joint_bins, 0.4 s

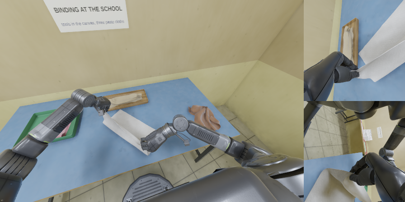R joints 12 43 -39 123 86 -60 -98, 278 -50 113, 37 49 -79, -63 76 17, 0, tips 14 39 125, 21 53 126, 4 53 127, -12 47 121, -27 49 110. L joints 54 32 -57 86 48 -69 -14, 564 164 129, 13 32 -94, -63 76 17, 0, tips 16 -44 125, 22 -55 127, 4 -49 126, -13 -47 122, -28 -49 109. Torso joints 380. Base. Camera 69 -22 673, 66 -19 -72, -27 -96 0

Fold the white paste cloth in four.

122 130 144 97 177 120 84 0 128 128 128 128 128 128 128 128 128 128 128 128 128 128 128 139 100 119 89 123 124 121 0 128 128 128 128 128 128 128 128 128 128 128 128 128 128 128 128 128 128 128
